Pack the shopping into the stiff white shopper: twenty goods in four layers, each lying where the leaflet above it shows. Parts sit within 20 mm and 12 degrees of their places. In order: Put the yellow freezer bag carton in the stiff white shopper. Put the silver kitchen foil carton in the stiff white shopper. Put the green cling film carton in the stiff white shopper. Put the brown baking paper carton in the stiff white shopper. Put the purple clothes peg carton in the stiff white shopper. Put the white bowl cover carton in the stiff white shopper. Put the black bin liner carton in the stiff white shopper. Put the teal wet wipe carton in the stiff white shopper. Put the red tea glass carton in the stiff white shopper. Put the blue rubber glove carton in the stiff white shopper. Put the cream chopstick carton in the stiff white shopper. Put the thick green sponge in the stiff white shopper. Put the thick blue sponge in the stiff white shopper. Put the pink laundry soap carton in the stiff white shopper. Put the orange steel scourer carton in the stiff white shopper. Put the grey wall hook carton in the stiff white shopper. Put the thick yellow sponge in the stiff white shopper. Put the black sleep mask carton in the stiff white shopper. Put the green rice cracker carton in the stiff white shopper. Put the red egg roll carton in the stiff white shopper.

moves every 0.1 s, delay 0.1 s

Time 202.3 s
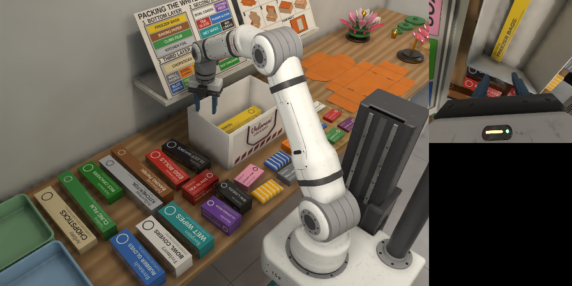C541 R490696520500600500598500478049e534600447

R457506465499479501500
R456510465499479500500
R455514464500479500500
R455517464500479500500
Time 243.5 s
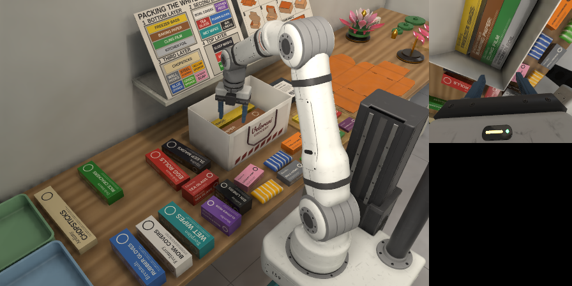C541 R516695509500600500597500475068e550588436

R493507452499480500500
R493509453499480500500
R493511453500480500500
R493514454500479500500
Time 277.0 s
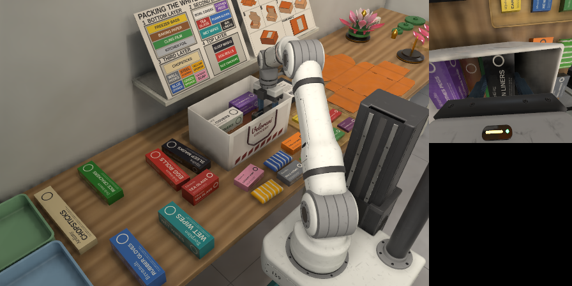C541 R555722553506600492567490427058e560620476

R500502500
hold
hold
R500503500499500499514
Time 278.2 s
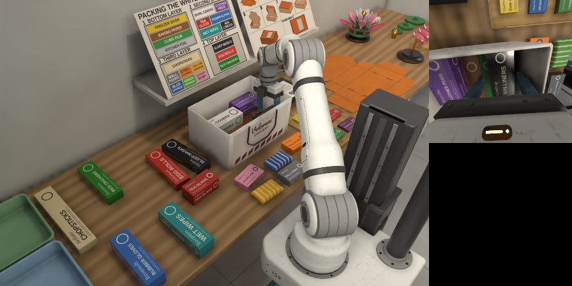C541 R554716553507599492567489427070e560618475

R487450493500495501500
R480457480501491501505
R474469466501487501500
R471483456501484500500
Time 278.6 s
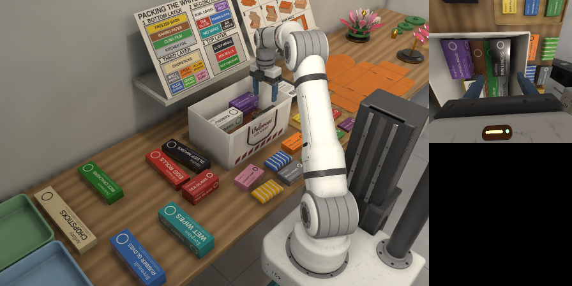C541 R548697549507600494573491433075e558610468

R470493451500483501497
R471498449500483501500
R471499448500483501500
R471499449500483501500
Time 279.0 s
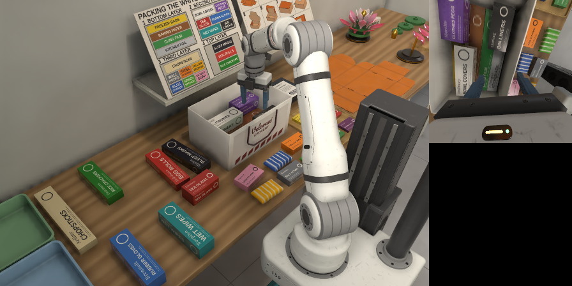C541 R536695529507600497587492452072e555597453

R471500449500482501500
R471500449500482501500
R471501449499483501500
R471502449499483502500
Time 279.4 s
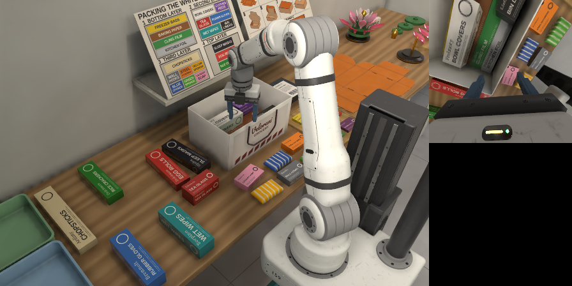C541 R525695509507600499596493475072e552589438

R471504450499482502500
R471506449500482502500
R471508449500482501500
R471510450500483501500
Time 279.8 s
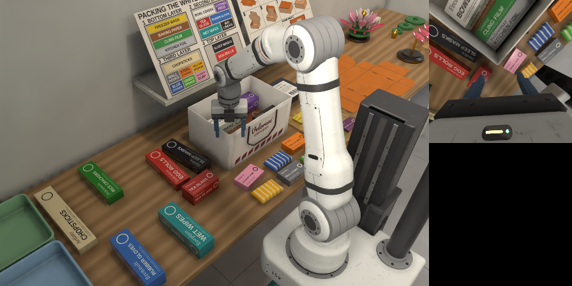C541 R511697486505600501600495502072e550583423

R471512451499483501500
R471514451499482502500
R472516451499482502500
R472518451499482502500
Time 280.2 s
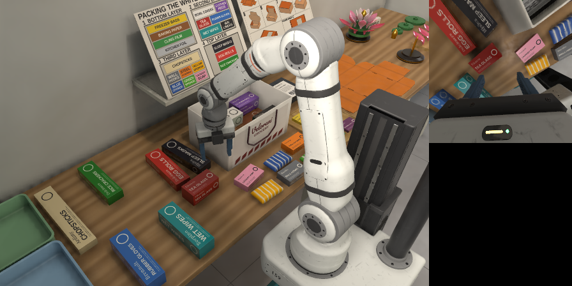C541 R501702468503600501597496524072e548582418

R472520452499483501500
R472522453499483501500
R473523453499482501500
R473523454499482502500
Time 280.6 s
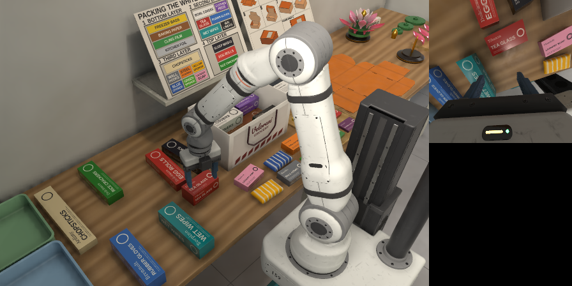C541 R490710449502600502588498547072e542583414

R473523454498483502500
R476521460498485501500
R482515471499489501500
R489509483499493501500
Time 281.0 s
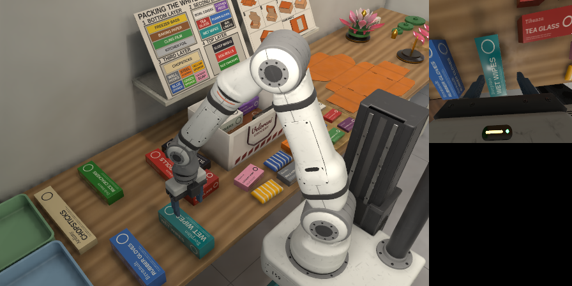C541 R480719431501600500575499566072e533586410

R495504491
R497502496
R498500499500500500500
hold
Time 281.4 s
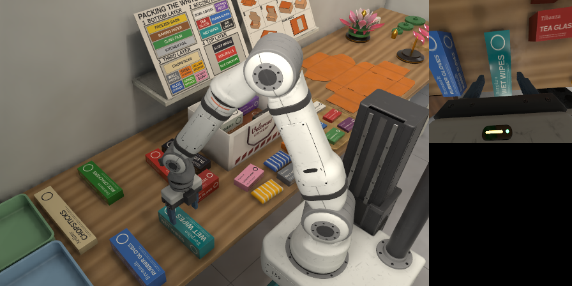C541 R478721428500600500573500569072e529587409

hold
hold
R501509501
R501518501
R500528501
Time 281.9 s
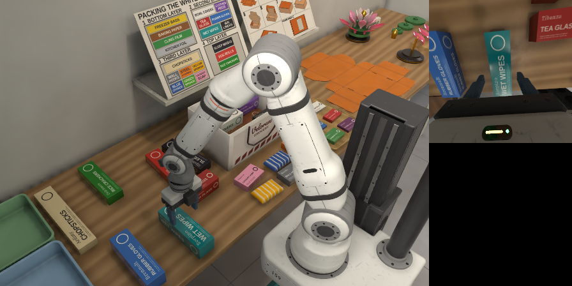C541 R478723428500600500573500569072e528587410

R500530501
R501527501
R500520500
R500511500
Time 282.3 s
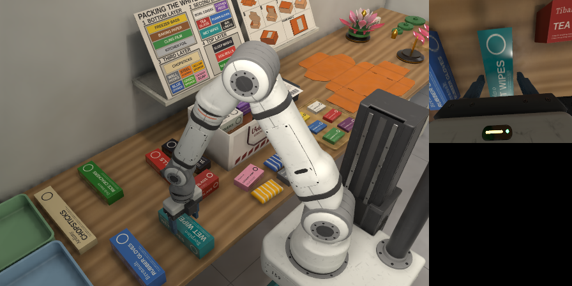C541 R478735429500600500573500569072e518594414

hold
hold
R500499500500499500480
hold
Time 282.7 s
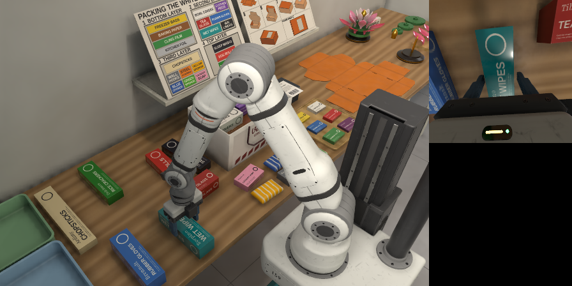C541 R478736429500600500573500569072e517594414

hold
hold
hold
hold
R500499500500500500491
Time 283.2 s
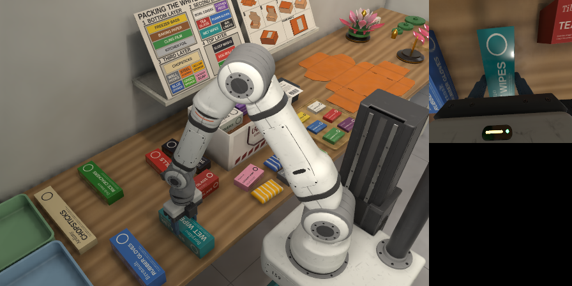C541 R478736429500600500572500569059e517594414

R500492500
R500482500
R500468500
R500459500
R500463500
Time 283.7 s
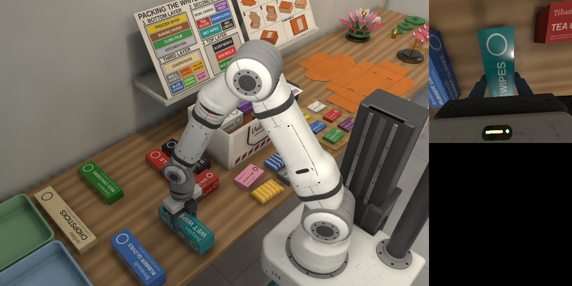C541 R478729428500600500572500569058e522591412

R500473500
R500486500
hold
hold
